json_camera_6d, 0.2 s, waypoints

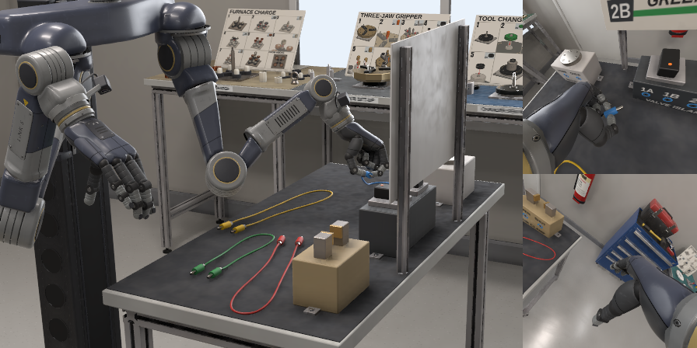R -226 46 1376, 3 96 28, 87 12 -48, 96, tips 15 -12 123, 21 106 124, 4 106 125, -13 107 122, -28 104 102. L 248 12 2030, -1 99 -11, -98 -3 -21, 2, tips 18 -34 106, 18 -57 108, 6 -45 62, -10 -44 55, -22 -42 51. Base. Camera 1519, -3 -96 -28
{"right": {"position": [-0.226, 0.046, 1.376], "rotation": [0.498, -0.258, 0.828, 0.867, 0.117, -0.485], "gripper": 0.096, "thumb": [0.015, -0.012, 0.123], "index": [0.021, 0.106, 0.124], "middle": [0.004, 0.106, 0.125], "ring": [-0.013, 0.107, 0.122], "little": [-0.028, 0.104, 0.102]}, "left": {"position": [0.248, 0.012, 2.030], "rotation": [0.208, -0.106, -0.972, -0.978, -0.035, -0.206], "gripper": 0.002, "thumb": [0.018, -0.034, 0.106], "index": [0.018, -0.057, 0.108], "middle": [0.006, -0.045, 0.062], "ring": [-0.010, -0.044, 0.055], "little": [-0.022, -0.042, 0.051]}, "base": [0.000, 0.000, 0.000]}

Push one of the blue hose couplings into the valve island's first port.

{"right": {"position": [-0.226, 0.045, 1.376], "rotation": [0.498, -0.258, 0.828, 0.867, 0.115, -0.485], "gripper": 0.096, "thumb": [0.015, -0.012, 0.123], "index": [0.021, 0.106, 0.124], "middle": [0.004, 0.106, 0.125], "ring": [-0.013, 0.107, 0.122], "little": [-0.028, 0.104, 0.102]}, "left": {"position": [0.244, 0.016, 2.020], "rotation": [0.345, -0.136, -0.929, -0.938, -0.019, -0.346], "gripper": 0.000, "thumb": [0.019, -0.041, 0.103], "index": [0.020, -0.050, 0.104], "middle": [0.006, -0.045, 0.062], "ring": [-0.010, -0.043, 0.055], "little": [-0.022, -0.042, 0.051]}, "base": [0.000, 0.000, 0.000]}
